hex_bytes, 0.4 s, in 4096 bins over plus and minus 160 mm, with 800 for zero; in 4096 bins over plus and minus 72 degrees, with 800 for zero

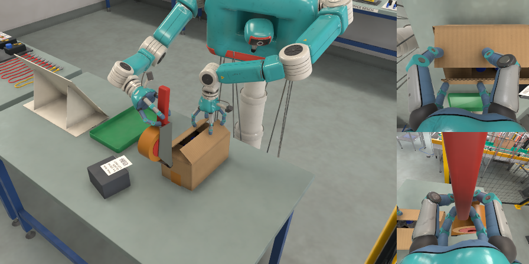R -102 634 893, 69 37 -62, -71 53 -47, 27, tips 0 -20 121, 20 0 122, 0 21 123, -21 0 123. L 50 798 1088, -1 100 0, 13 1 -99, 90, tips 0 52 123, 52 0 123, 0 -52 123, -53 0 123. Base. Camera 969, 1 61 79, 100 -1 0

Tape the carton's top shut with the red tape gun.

6208E38CB800800800E808007F98148008008008008007F38008008008037FF91D800800800485800800800800800800800800800800800800800800800
